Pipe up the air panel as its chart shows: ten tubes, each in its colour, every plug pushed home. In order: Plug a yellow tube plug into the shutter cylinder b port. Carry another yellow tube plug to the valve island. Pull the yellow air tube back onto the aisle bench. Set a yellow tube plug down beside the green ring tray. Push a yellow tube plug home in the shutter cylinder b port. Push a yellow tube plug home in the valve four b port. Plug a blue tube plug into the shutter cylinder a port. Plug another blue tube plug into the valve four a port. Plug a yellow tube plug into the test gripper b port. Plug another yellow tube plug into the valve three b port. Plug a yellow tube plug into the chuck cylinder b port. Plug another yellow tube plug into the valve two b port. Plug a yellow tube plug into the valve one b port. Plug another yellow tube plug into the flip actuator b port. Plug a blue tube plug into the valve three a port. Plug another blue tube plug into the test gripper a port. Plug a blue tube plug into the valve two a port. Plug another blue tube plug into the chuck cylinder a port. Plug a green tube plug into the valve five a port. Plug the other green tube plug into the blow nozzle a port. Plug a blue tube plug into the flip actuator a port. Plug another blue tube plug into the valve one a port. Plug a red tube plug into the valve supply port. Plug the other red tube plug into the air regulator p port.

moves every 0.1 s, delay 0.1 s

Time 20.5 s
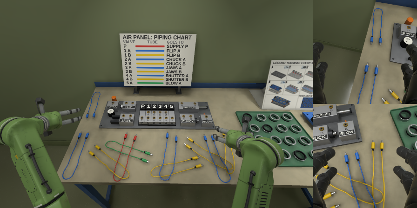C545 R580645344511568573598502483095t518446646i518558647m482558647r482442647e548638235 L399631360487563576598498519126t518574647i518426647m482426647r482574647e444631255 E500546

R515495497t500505500i500495500m500495500r500505500 Le500501500
Rt500504500i500495500m500495500r500505500
Rt500499500i500497500m500497500r500503500
Rt500499500
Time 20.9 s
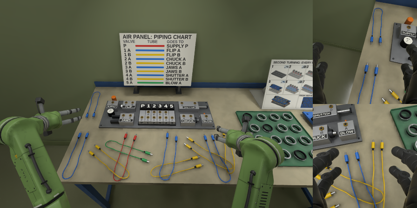C546 R582644344512567573598502482082t518452646i518550647m482550647r482450647e548639236 L399630360487563576598498519126t518574647i518426647m482426647r482574647e444631255 E500546

Rt500498500i500498500m500497500r500502500
Rt500507501i500487500m500487500r500513500
R501502499t500502500i500497500m500497500r500503500 L500502499
R501509499i500502500m500503500r500498500e499506498 L501508499e500509500
R501517499e499514498 L501516499e500517500
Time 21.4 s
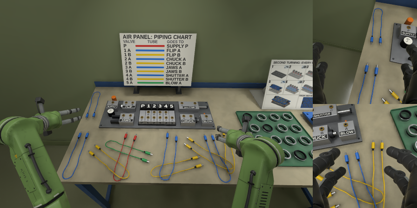C545 R582644344512567573598502482072t518454647i518542647m482542647r482458647e548639235 L399631360487563576598498519126t518574647i518426647m482426647r482574647e444632255 E500546

R500524499i500504500r500496500e499521498 L500524499e501522499
R500525499e499523498 L500526499e501523498
R500524499e500523499 L500524499e501523499
R500522499e500522500 L500521499e500523500
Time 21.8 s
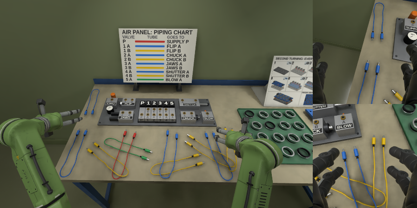C546 R582646344512567573598502482079t518452646i518547647m482547647r482453647e548639235 L399633360487564576598498519126t518574647i518426647m482426647r482574647e444632255 E500546

R500521499e500522500 L500520499e500522500
R500518499e500521501 L501518499e500521501
R501513499e501519503 L501513499e499518502
hold
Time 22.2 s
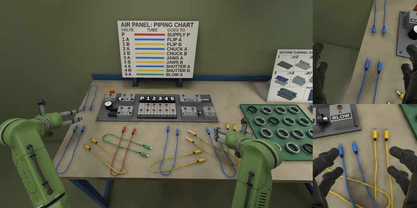C546 R582646344512567573598502482079t518452646i518547647m482547647r482453647e548639235 L399632360487563576598498519126t518574647i518426647m482426647r482574647e444632255 E500546

hold
hold
hold
hold
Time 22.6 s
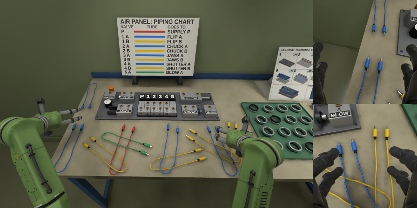C546 R582645344512567573598502482079t518452646i518547647m482547647r482453647e548639235 L399631360487563576598498519126t518574647i518426647m482426647r482574647e444631255 E500546

R492500501t500505500i500496500m500496500r500504500
R484500503499499500500t500510500i500491500m500491500r500509500e502503501
R477500504t500512500i500488500m500488500r500512500
R500499499500500500500t500512500i500488500m500488500r500512500
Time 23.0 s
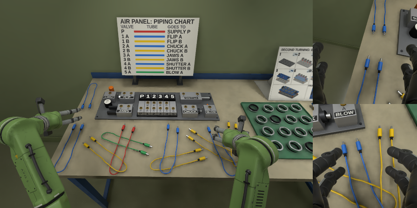C546 R578644345511568572599502483066t518459647i518542647m482542647r482458647e549638235 L399631360487563576598498519126t518574647i518426647m482426647r482574647e444631256 E500546

R510499497t500512500i500488500m500488500r500512500
Rt500507500i500492500m500492500r500508500
Rt500504499i500494499m500494499r500506499
Rt500504499i500494499m500494499r500506499
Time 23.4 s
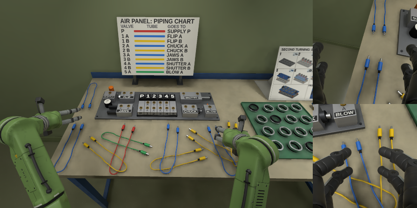C546 R579644345512568573598502483041t518472647i518529647m482529647r482471647e549639236 L399630360487563576598498519126t518574647i518426647m482426647r482574647e444631256 E500546

Rt500504500i500494499m500494499r500506499
Rt500511498i500484496m500484496r500516496
Rt500500501i500500501m500500501r500500501
R501500499
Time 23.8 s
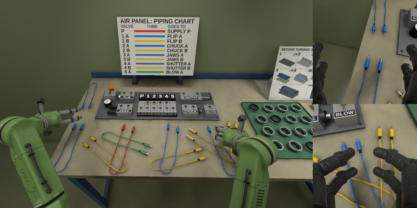C546 R579644345512568573598502483022t518480645i518518644m482518644r482482644e549639236 L399630360487563576598498519126t518574647i518426647m482426647r482574647e444631256 E500546

R502500499i500507502m500507502r500493502 B500502500
R504499499 B499504500
R505499500 B499505500
R506499500 B499507500
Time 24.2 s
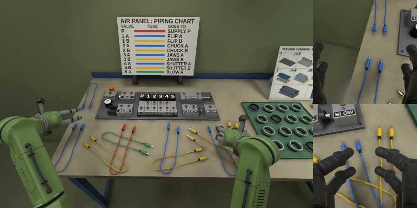C546 R579644345511568573598502483033t518475647i518524647m482525647r482476647e548639236 L399630360486563576598498519126t518574647i518426647m482426647r482574647e444631256 E500546

R509499500 B499509500
R510500501 B498510500
R511499501 B498511500
R513499501 B498513500
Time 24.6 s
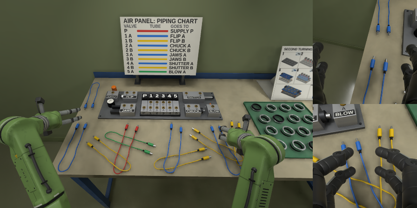C546 R584644345511568573598502483034t518475647i518525647m482525647r482475647e550639238 L399630360487563576598498519126t518574647i518426647m482426647r482574647e444631256 E500546

R514499501 B498514500
R514500501 B498515500
R515499501 B497515500
R516500501 B497516500
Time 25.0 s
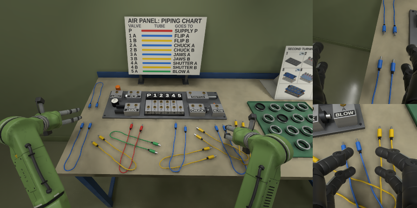C546 R589644346511568573598502483034t518475647i518525647m482525647r482475647e551638241 L399630360487563576598498519126t518574647i518426647m482426647r482574647e444631256 E500546

R516499501 B497517500
R517499501 B498517500
R516499502 B497517500
R516499503 B497517499
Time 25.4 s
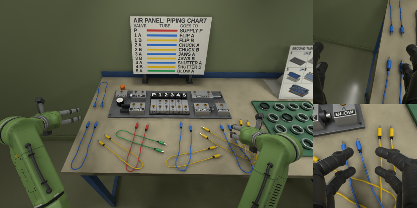C545 R596644347511568573598502483034t518475647i518525647m482525646r482475647e553638244 L399630360487563576598498519126t518574647i518426647m482426647r482574647e445631256 E500546

R516500502 B497516499
R516499501 B498515500
R516500501 B498515500
R515499501 B498515500
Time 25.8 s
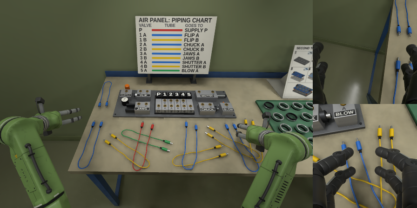C545 R603644349511568573598502483034t518475647i518525647m482525646r482475647e555638248 L399630360487563576598498519126t518574647i518426647m482426647r482574647e445631256 E500546

R513500501 B498513500
R511499501 B498512500
R511500500 B498511500
R509499500 B498509500
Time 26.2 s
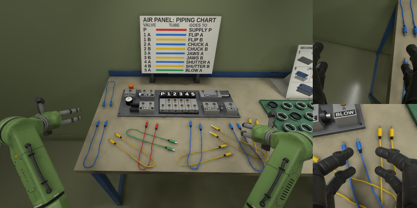C546 R609644349511568573598502483034t518475647i518525647m482525646r482475647e558637251 L399630360487563576598498519126t518574647i518426647m482426647r482574647e444631255 E500546

R507499500 B499507500
R506500500 B499506500
R505500500 B499504500
R503499500 B500502500
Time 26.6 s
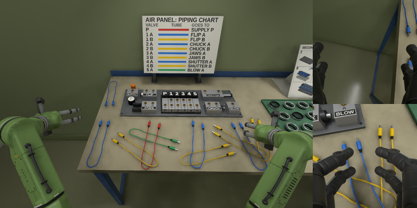C546 R611644350511568573598502483034t518475647i518525647m482525646r482475647e559637252 L399630360487563576598498519126t518574647i518426647m482426647r482574647e444631256 E500546

hold
R501500499
hold
hold
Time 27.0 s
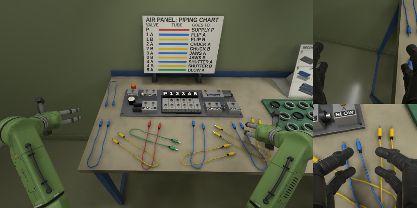C546 R611644350512568573598502483034t518475647i518525647m482525646r482475647e559637252 L399630360487563576598498519126t518574647i518426647m482426647r482574647e444631255 E500546

hold
R505500503503501499500
R511502507506502499500t500501500i500499500m500499500r500501500
R516504512509502498500
R518505514511503498500
